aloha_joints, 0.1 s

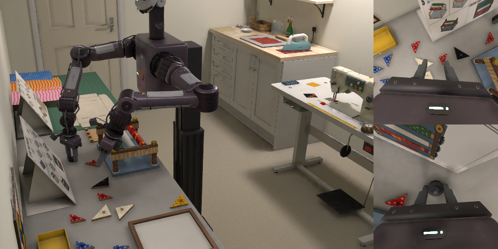R joints 86 10 -126 77 -53 4 -51, 486 -56 14, 0 0 -100, 51 -86 0, 39. L joints 113 101 -116 121 -64 -1 -100, 418 377 212, 37 -21 -91, -51 -86 0, 42. Torso joints 800. Base. Camera 655 1797 997, -36 -84 -41, -92 38 1
[1.973, 1.759, -2.030, 2.118, -1.120, -0.023, -1.752, 0.38, 1.499, 0.170, -2.198, 1.339, -0.927, 0.063, -0.888, 0.36, 0.800, 0.000, 0.000, 0.000]

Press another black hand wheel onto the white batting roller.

[1.973, 1.759, -2.030, 2.118, -1.120, -0.023, -1.752, 0.38, 1.500, 0.173, -2.198, 1.340, -0.926, 0.063, -0.890, 0.27, 0.800, 0.000, 0.000, 0.000]
